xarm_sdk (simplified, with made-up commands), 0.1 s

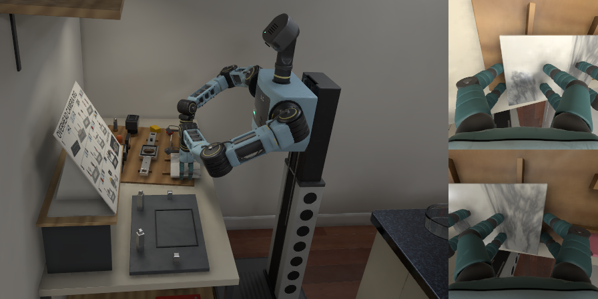R 366 -260 40, 1 24 -97, -6 -97 -24, 60, tips 19 -38 131, 19 38 131, -19 38 131, -19 -38 131. L 377 -117 40, -2 -24 -97, -6 -97 24, 60, tips 19 38 131, 19 -38 131, -19 -38 131, -19 38 131. Base. Camera 561 1454 978, -19 -87 -46, -98 17 9
right.set_servo_cartesian([365.9, -260.4, 39.8, -166.1, 0.2, -3.5])
right.set_gripper_position(454)
right.move_thumb(18.6, -37.5, 130.9)
right.move_index(18.6, 38.3, 130.8)
right.move_middle(-18.6, 38.2, 131.1)
right.move_ring(-18.6, -37.9, 130.9)
left.set_servo_cartesian([376.5, -117.4, 39.7, 166.1, 0.2, -3.7])
left.set_gripper_position(459)
left.move_thumb(18.6, 38.4, 130.8)
left.move_index(18.6, -38.1, 131.1)
left.move_middle(-18.6, -38.2, 131.0)
left.move_ring(-18.6, 37.6, 131.0)
base.move(0.0, 0.0, 0.0)

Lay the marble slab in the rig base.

right.set_servo_cartesian([366.1, -259.1, 39.2, -166.1, 0.1, -3.5])
right.set_gripper_position(450)
right.move_thumb(18.5, -37.7, 130.9)
right.move_index(18.6, 38.2, 131.0)
right.move_middle(-18.6, 38.6, 131.2)
right.move_ring(-18.6, -38.5, 131.0)
left.set_servo_cartesian([376.2, -118.4, 39.9, 166.0, 0.2, -3.7])
left.set_gripper_position(458)
left.move_thumb(18.6, 38.7, 130.8)
left.move_index(18.6, -37.9, 131.1)
left.move_middle(-18.6, -38.2, 131.1)
left.move_ring(-18.6, 38.0, 131.0)
